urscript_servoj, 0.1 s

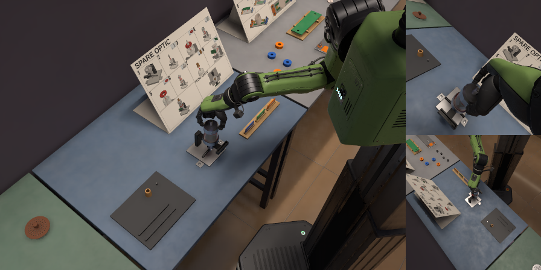R joints -21 24 124 -71 45, 370 -280 165, 3 5 -100, 88 -47 0, 31, tips 9 15 124, 17 77 126, 6 45 63, -10 43 55. Torso joints 941. Base. Camera 484 512 1157, -7 -60 -79, -99 11 0
servoj([-0.3686, 0.4223, 2.1674, -1.2341, 0.7773])
rq_move(173)
set_thumb([0.009, 0.015, 0.124])
set_index([0.017, 0.077, 0.126])
set_middle([0.006, 0.045, 0.063])
set_ring([-0.010, 0.043, 0.055])
set_torso([0.941])
set_base([0.000, 0.000, 0.0000])

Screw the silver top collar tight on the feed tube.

servoj([-0.3645, 0.4256, 2.1701, -1.2433, 0.7834])
rq_move(162)
set_thumb([0.009, 0.012, 0.124])
set_index([0.017, 0.080, 0.126])
set_ring([-0.010, 0.042, 0.056])
set_base([0.000, 0.000, -0.0001])
